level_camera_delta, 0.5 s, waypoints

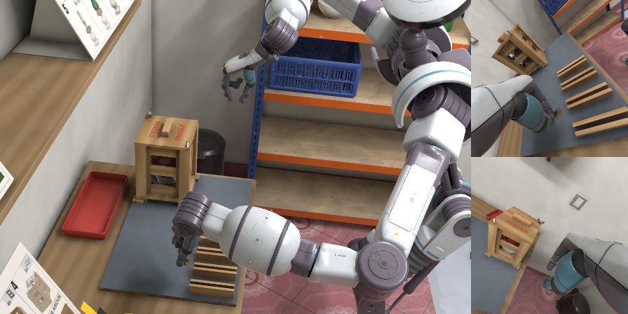R 71 958 1763, 0 100 0, -98 0 20, 6, tips 22 39 153, 24 77 155, 9 54 93. L -65 1165 1225, -17 98 -11, 13 -8 -99, 0, tips 21 -49 153, 25 -69 156, 9 -55 79. Base. Camera 1259, 4 56 83, 100 -7 0

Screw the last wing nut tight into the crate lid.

R500500500500500500501t500500500m500500499 L495444582503466507500t503491498i501509497m500499499
